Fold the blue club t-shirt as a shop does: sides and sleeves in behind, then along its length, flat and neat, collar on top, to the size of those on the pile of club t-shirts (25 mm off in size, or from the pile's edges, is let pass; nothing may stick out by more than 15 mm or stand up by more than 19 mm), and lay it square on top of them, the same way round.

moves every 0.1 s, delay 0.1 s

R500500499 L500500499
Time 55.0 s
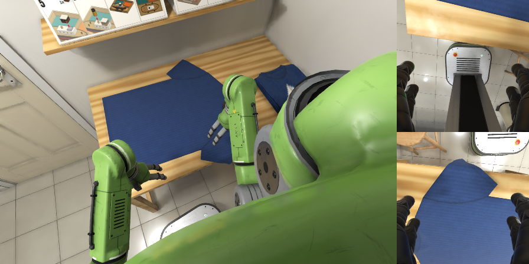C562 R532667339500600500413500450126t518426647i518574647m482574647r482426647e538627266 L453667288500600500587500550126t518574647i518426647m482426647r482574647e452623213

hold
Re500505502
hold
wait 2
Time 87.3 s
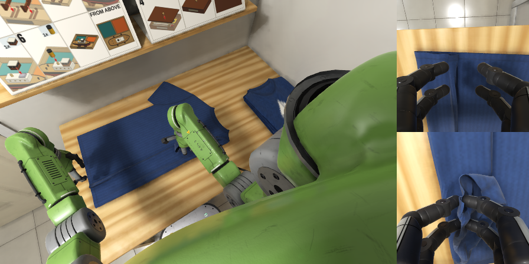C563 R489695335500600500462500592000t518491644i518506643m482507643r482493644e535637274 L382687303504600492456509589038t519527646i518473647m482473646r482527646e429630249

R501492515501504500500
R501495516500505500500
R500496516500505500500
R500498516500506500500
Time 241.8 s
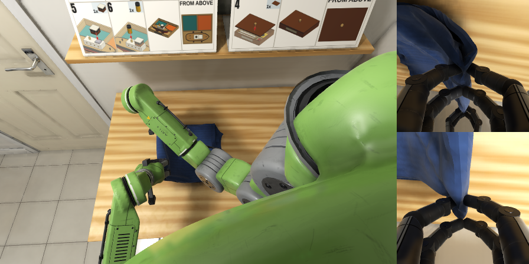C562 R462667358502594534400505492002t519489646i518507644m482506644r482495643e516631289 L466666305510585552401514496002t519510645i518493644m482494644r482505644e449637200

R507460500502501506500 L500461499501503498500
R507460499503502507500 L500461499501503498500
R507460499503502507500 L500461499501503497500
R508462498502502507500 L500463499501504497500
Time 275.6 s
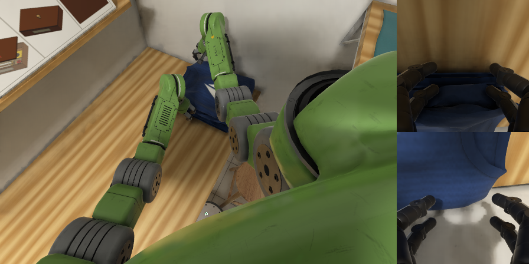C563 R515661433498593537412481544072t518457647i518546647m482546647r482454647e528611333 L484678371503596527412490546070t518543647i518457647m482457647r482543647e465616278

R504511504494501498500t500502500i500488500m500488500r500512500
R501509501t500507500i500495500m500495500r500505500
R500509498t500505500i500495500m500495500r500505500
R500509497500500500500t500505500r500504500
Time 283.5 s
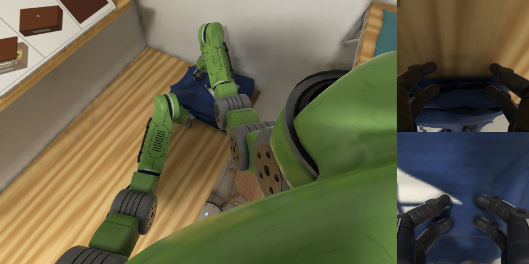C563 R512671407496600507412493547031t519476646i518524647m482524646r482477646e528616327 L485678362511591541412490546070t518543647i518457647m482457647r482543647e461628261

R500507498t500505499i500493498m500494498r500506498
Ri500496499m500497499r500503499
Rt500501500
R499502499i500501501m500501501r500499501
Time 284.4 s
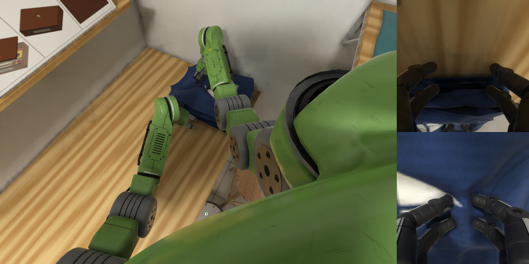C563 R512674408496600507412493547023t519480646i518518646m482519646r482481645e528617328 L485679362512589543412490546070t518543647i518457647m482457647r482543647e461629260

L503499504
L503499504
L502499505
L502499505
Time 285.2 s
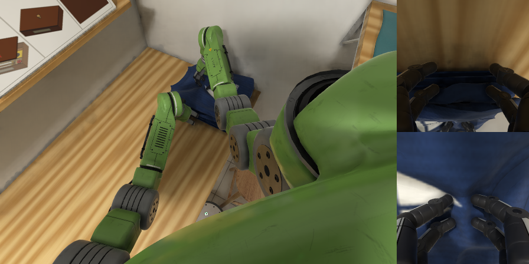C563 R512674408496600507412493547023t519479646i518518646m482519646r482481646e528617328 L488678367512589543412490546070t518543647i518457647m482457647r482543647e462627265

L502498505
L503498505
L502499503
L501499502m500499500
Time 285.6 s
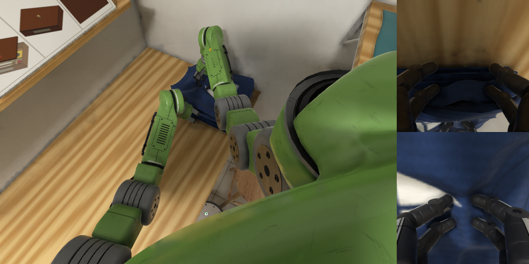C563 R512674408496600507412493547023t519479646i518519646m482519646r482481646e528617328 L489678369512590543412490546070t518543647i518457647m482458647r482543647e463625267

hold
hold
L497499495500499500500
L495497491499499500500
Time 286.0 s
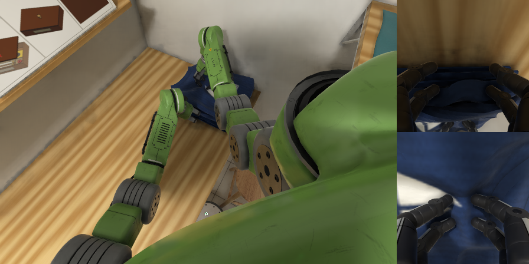C562 R513674408496600507412493547023t519479646i518519646m482519646r482481646e528617328 L489678369513589543412490546070t518543647i518457647m482458647r482543647e463625268

L495496491
R499501498i500501500 L495493494499499501500
R500494498t500499500i500502500m500502500r500498500 L497485498499497500500
R500486498t500498500i500503500m500503500r500497500 L499476502499494498500
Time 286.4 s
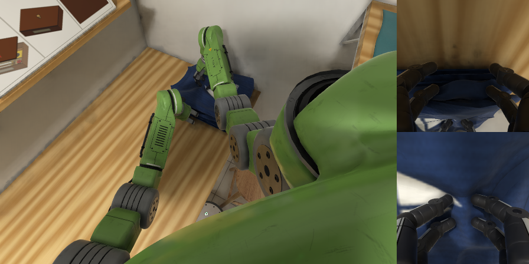C563 R512673408496600507412493547023t519479646i518519646m482519646r482481646e528617328 L487676366511590542411491545070t518543647i518457647m482457647r482543647e463626265

R501479498501500500500t500493500i500508501m500508501r500491501 L500472504499493497500
R502477498502500499500i500508501 L501473506499493497500
R505482497i500506500 L502481507499494497500
R509489496501500498500r500498500 L503489508500496498500
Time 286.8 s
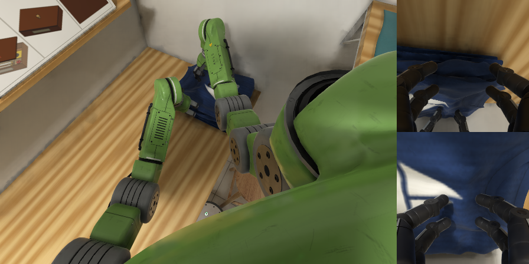C563 R513665407497600509412493547037t519473647i518526647m482526647r482473647e528616326 L487665369511590542407495536070t518543647i518457647m482457647r482543647e463623267

R515493496501500497500t500499500i500502500m500502500r500499500 L504495510500497499500
R521495495501500498500i500501500r500499500 L506496512500497499500
R527495493502501498500 L507496514500497498500
R532496491502501497500t500499500i500501500r500499500 L508496516500497498500
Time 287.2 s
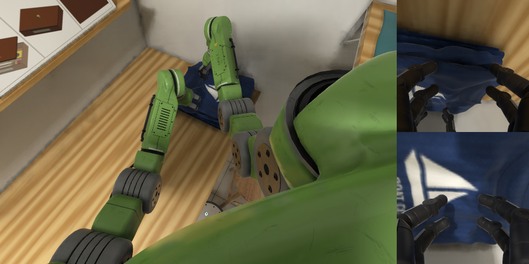C563 R521663406499599510412495547040t519472647i518528647m482528647r482472647e530617325 L490663374511590542405497531070t518543647i518457647m482457647r482543647e465619272

R536497490 L508497517500497499500
R537498491501500498500 L508497517500497499500
R523499494 L505498510
R507499497
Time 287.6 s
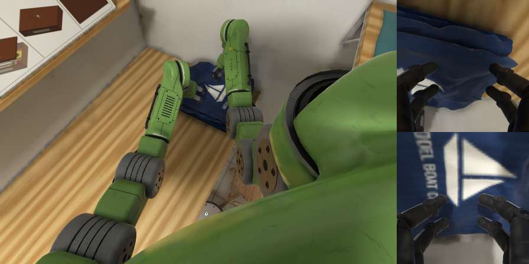C563 R536662402502599513412496548042t519471647i518529647m482528647r482471647e536621320 L493662382511590542404499527070t518543647i518457647m482457647r482543647e467612280

hold
hold
hold
hold
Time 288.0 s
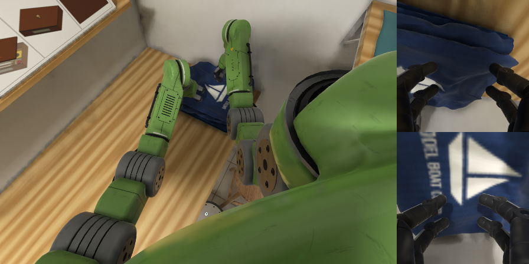C563 R537662402503599513412496548042t519471647i518529647m482528647r482471647e537621319 L493662382511590542404499527070t518543647i518457647m482457647r482543647e468612281

R495500510t500498500i500502500m500503500r500498500 L498500494500502500500
R488501522 L496500489500505501500
R483500527502500499500r500498500 L494500488501505502500
R482500529505500499500 L494500489501505502500
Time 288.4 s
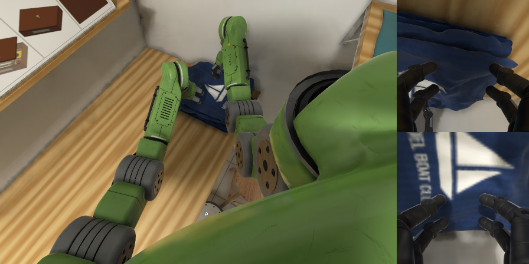C563 R533663409503599512412497548045t519470647i518530647m482531647r482470647e535618324 L492662379512590542405498531070t518543647i518457647m482457647r482543647e466614279

R481500530506500500500 L495500489500506502500
R482500530506500500500 L496500491500506502500
R483500529506500500500 L497501492501505502500
R484500527506500500500 L498501494501505502500
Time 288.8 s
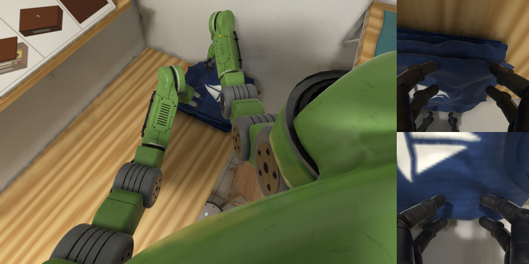C563 R527663421504598518412495548045t519469647i518531647m482531647r482469647e532611333 L490662376513590541408495538070t518543647i518457647m482457647r482543647e465617275

R487500521506500499500 L498502495500505502500
R491501514506499499500 L498502496500505502500
R495504507 L499504497
R498506502 L500505499
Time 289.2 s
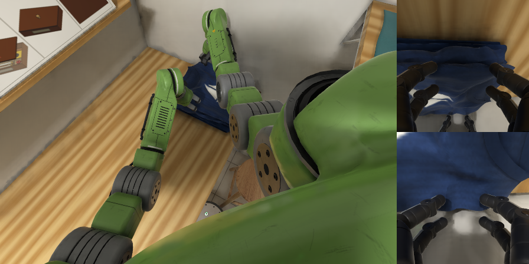C563 R522665431506597526412493546045t519469647i518531647m482531647r482469647e529605338 L490664374513590541411492545070t518543647i518457647m482457647r482543647e465618273

R499507501 L501507499
R500508500 L501509499
R500507499 L500508500
R500507498501500500500 L500506501
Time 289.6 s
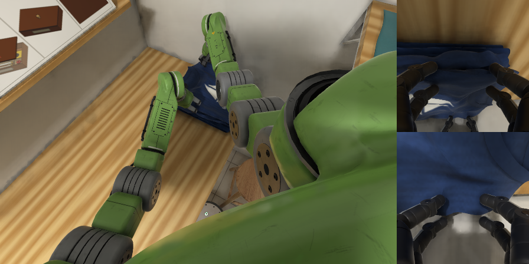C563 R521668432505596526412492546045t519469647i518531647m482531647r482469647e528604339 L490667374513590541411492545070t518543647i518457647m482457647r482543647e465619273

R499505497 L501505502
R499503497 L502504502
R499502497 L502503502
R499501496 L502503502
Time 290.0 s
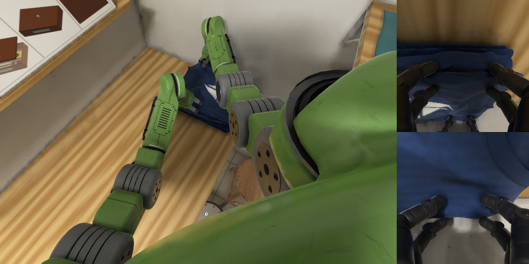C563 R521671432505596527412492546045t519469647i518531647m482531647r482469647e528605339 L491670376513590541411492545070t518543647i518457647m482457647r482543647e465618274

R499501495 L502503502
R498500495 L502502503
R498500495 L502501503
R498500495 L501501503
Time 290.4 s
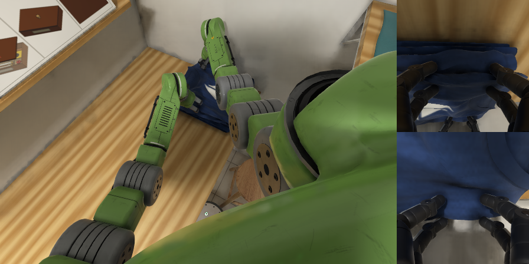C563 R521672431505596527412492546045t519469647i518531647m482531647r482469647e528606338 L492671378513590541411492545070t518543647i518457647m482457647r482543647e466617276

R498500495 L501500503
R498500495t499499500 L502500502
R498500495 L502501502
R498500494 L502500503
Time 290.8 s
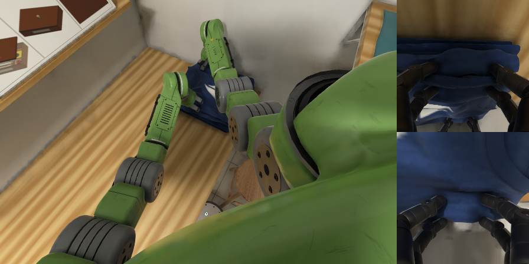C563 R520672430505596527412492546046t518469646i518531647m482531647r482469647e528608336 L493672379513590541411492545070t518543647i518457647m482457647r482543647e466616278

R499500495 L501500503
R499499496 L501500502
R499499496t501500501 L501499501
hold
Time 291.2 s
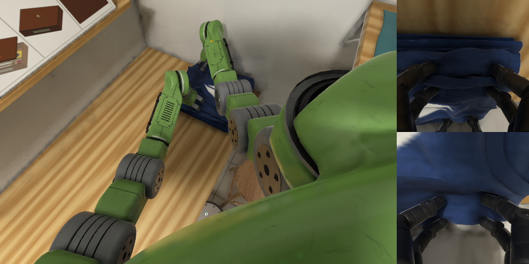C563 R519672429505596527412492546046t518469646i518531647m482531647r482469647e528609335 L493672381513590541411492545070t518543647i518457647m482457647r482543647e467614280

Rt501500500 Li500500499
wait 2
L500500501
R500500498 L501500503
L502500503i500500501
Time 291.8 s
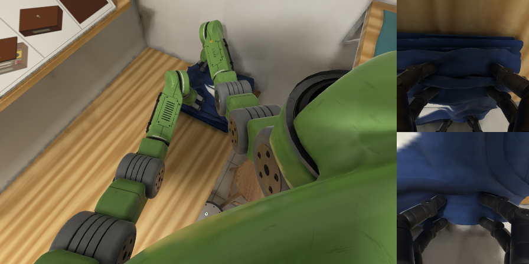C563 R519672428505596527412492546046t518469647i518531647m482531647r482469647e528610335 L494672381513590541411492545070t518543647i518457646m482457647r482543647e467613280

L502499503
L502500502
Rt501498500i500501500m500501500r500498500 L501499501i500499501
R499498499 L500497499
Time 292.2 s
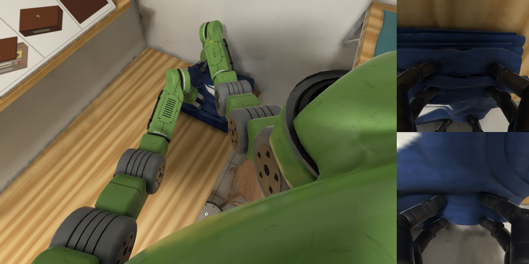C563 R519672428505596527412492546045t518469647i518531647m482531647r482469647e528610335 L495672383513590541411492545070t518543647i518457646m482457647r482543647e468611282

R499495499t501497500i500503500m500502500r500497499 L500493499
R500490498i500502500 L500489498
R500486498t500497500i500502500m500502500r500498500 L499485498
R500484498t499498500 L499485498i500501499
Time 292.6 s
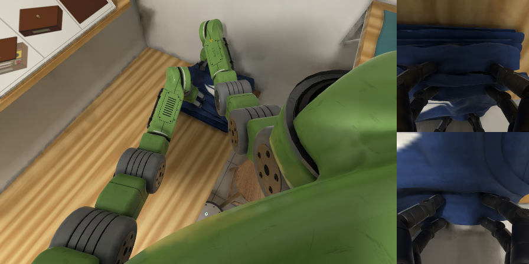C563 R519671428505596527412492546050t519467646i518533647m482533647r482467646e528610334 L495670383513590541411492546071t518543647i518456647m482457647r482543647e468611282

R500485498t499497500i500503500m500503500r500497501 L499486497501500500500
R500487498499500501500i500503500m500503500 L497489493503497498500
R500486498t500498500i500503500m500503500r500498500 L495493487506493496500
R500486496499500501500t500497500i500504500m500504500r500496500 L492493481507491495500
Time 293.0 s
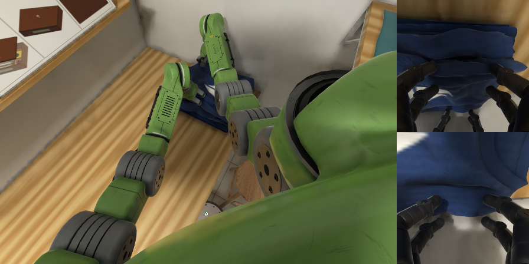C563 R519665428505596526412492546055t518464646i518535647m482535647r482464647e528609335 L494665382513589543410492544070t518543647i518457646m482457647r482543647e467613280

R500488494r500497500 L490494476507491495500
R501487494498500500500t500495500i500505500m500505500r500495500 L489495475507491495500
R501487493498500500500t500498500i500503500m500503500r500498500 L490497477507491496500
R501487492499500501500t500495500i500506500m500506500r500494500 L492499481508492496500
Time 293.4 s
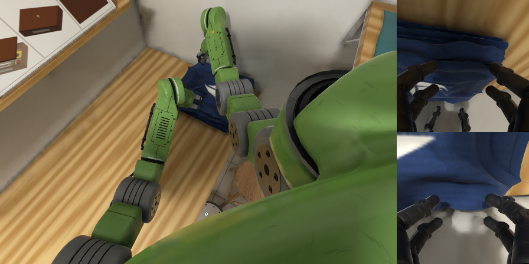C563 R520660427504597524412492546062t518460646i518539647m482539647r482461647e528608335 L490662373513583554405495531070t518543647i518457646m482457647r482543647e464625266

R502488491499500501500t500498500i500503500m500503500r500497500 L494502484508494497500
R502488491498500501500t500494500i500506500m500506500r500494500 L496503486508495498500
R501487490498500501500t500498500i500502500m500502500r500498500 L496505486508496498500
R502487488498500500500t500494500i500506500m500506500r500494500 L496507486508496497500
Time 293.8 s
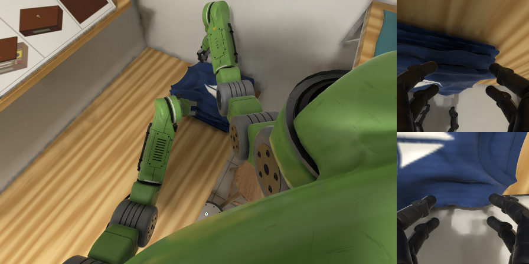C563 R520655424502597523412491547072t518456646i518544647m482544647r482456647e529609334 L487662367511576564402497520070t518543647i518457646m482457647r482543647e461632253

R502487488498500500500t500498500i500503500m500503500r500497500 L497508487508495497500
R502487487498500501500t500493500i500507500m500507500r500493500 L498509489508495498500
R502487488t500495500 L499510491508496498500
R502493492 L500506494
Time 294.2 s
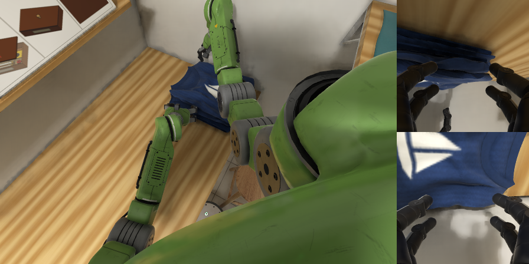C563 R521649419501598521412491547082t519451646i518549647m482549647r482451647e530609332 L486666362509567573401499513070t518543647i518457646m482457647r482543647e459637243

R501497497499500500500
hold
hold
L500492504499500500500
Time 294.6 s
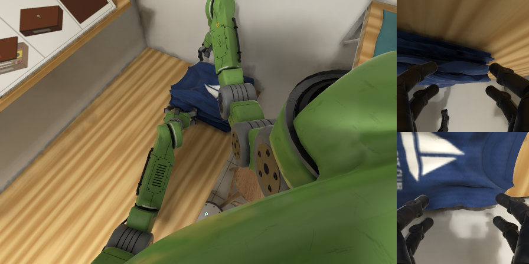C563 R522648417501598519412491547089t519447646i518553647m482553647r482447647e530609332 L486667361509564576401500512070t518543647i518457646m482457647r482543647e458638240

L501483509497501500500
L502481512496501501500
L502484513496501501500
L503487514496502500500
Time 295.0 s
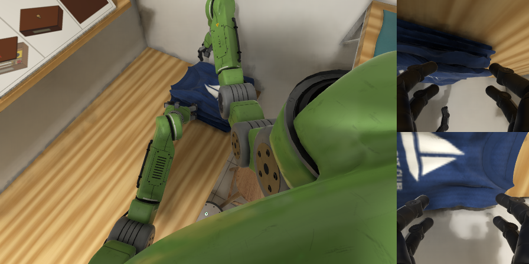C563 R522648417501598519412492547089t519447646i518553647m482553647r482447647e530609332 L486662365509567574401500512070t518543647i518457646m482457647r482543647e460635246

L504491515496502500500
L505496517495502501500
L506498520494502501500
L507499523493503501500
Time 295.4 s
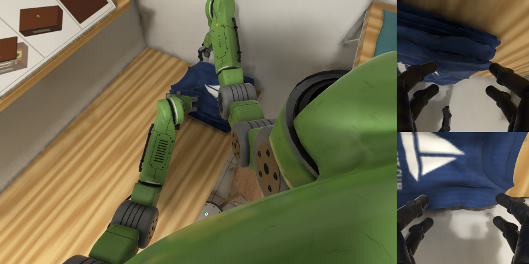C563 R522648417501598519412492547089t519447646i518553647m482553647r482447647e530609332 L488659372510572569401500515070t518543647i518457646m482457647r482543647e462631256

L508499525493503501500
L509500524494503501500
L508501522494503501500
L506501516493503501500
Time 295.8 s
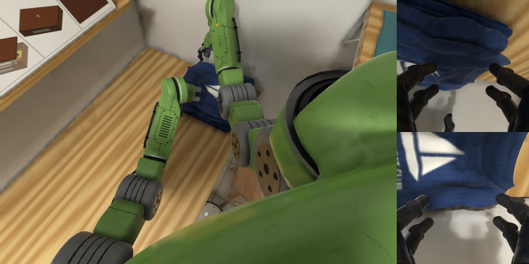C563 R521648417501598519412492547089t519447646i518553647m482553647r482447647e530609332 L492659382511578561402500519070t518543647i518457646m482457647r482543647e466621271

L504501510494503501500
L502504505
L501508501499500500500
L500511499
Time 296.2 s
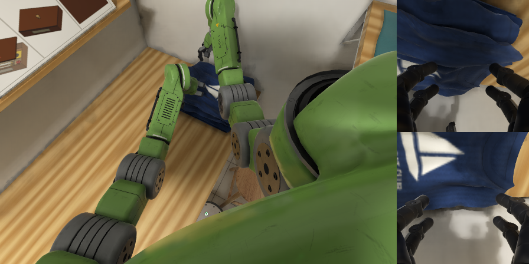C563 R521648417501598519412492547089t519447646i518553647m482553647r482447647e530609331 L494661389512584553403500523070t518543647i518457646m482457647r482543647e467613280

L500513498
L500511499
L500509499
L499504498
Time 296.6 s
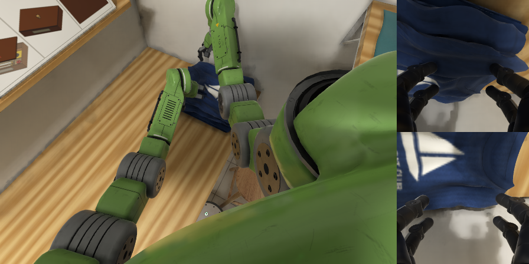C563 R521648417501598519412492547089t519447646i518553647m482553647r482447647e530609332 L495667389512584553403500523070t518543647i518457646m482457647r482543647e468613280

L498502495
L497500494
L497499493
L497500492
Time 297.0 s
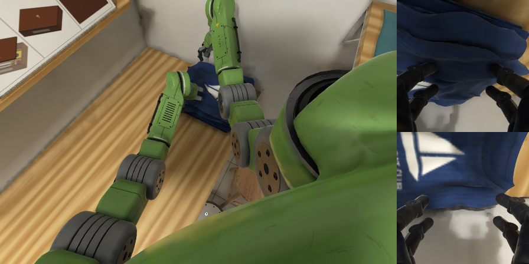C563 R521648417501598519412492547089t519447646i518553647m482553647r482447647e530609331 L494668388512584553403500523070t518543647i518457646m482457647r482543647e467615279

L497500493
L496500493
L496499494
L497499493
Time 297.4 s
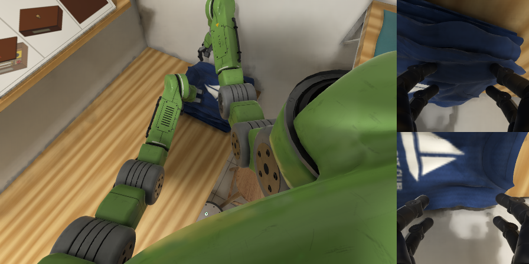C563 R521648417501598519412492547089t519447646i518553647m482553647r482447647e530609332 L493669385512584553403500523070t518543647i518457646m482457647r482543647e466617277

L497499493
L497500493
L497500494
L498499496
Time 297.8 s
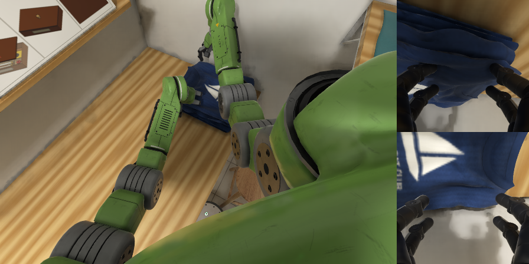C563 R521648417501598519412492547089t519447646i518553647m482553647r482447647e530609332 L492669383512584553403500523070t518543647i518457646m482457647r482543647e465619274

hold
L499499498
hold
L499498499
L500493499
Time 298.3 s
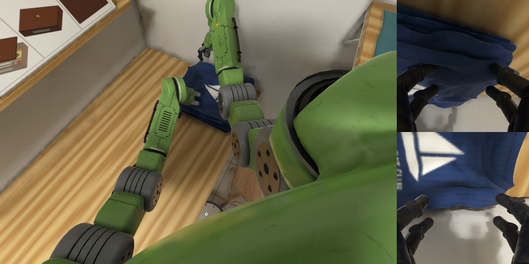C563 R521648417501598519412492547089t519447646i518553647m482553647r482447647e530609332 L491669382512584553403500523070t518543647i518457646m482457647r482543647e465620273

L500487498
L500486498
L499487498
L499489498
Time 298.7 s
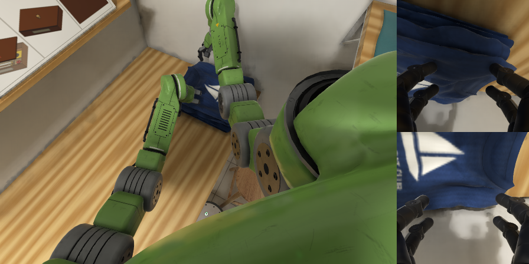C563 R521648417501598519412492547089t519447646i518553647m482553647r482447647e530609331 L491666382512584553403500523070t518543647i518457646m482457647r482543647e465619273

L499492497t500503500i500497500m500497500r500503500
L499494492503499500500i500496500r500504500
L499495484506498499500i500497500r500503500
L499497476507498499500t500505500i500495500m500495500r500505500
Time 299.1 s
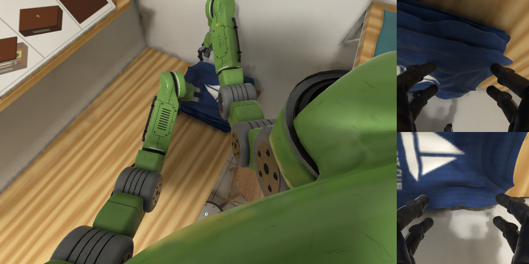C563 R521648417501598519412492547089t519447646i518553647m482553647r482447647e530609331 L491661381512583555403500522074t518545647i518455646m482455647r482545647e465620272

L499497471507498499500t500503500i500497500m500497500r500503500
L499498469507498498500t500506500i500493500m500493500r500507500
L500499470507498498500t500502500i500498500m500498500r500502500
L500501473507498499500t500506500i500494500m500494500r500506500
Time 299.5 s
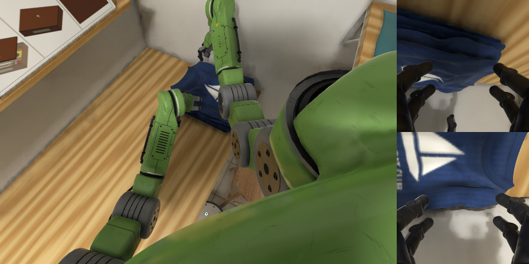C563 R521648417501598519412492547089t519447646i518553647m482553647r482447647e530609332 L490660370512576563402500519083t518549647i518451646m482451647r482549647e463630257

L500503476507499499500t500501500i500499500m500499500r500501500
L500505477506499499500t500506500i500493500m500493500r500507500
L500507478507499499500t500501500i500499500m500499500r500501500
L501508478507499499500t500506500i500494500m500494500r500506500
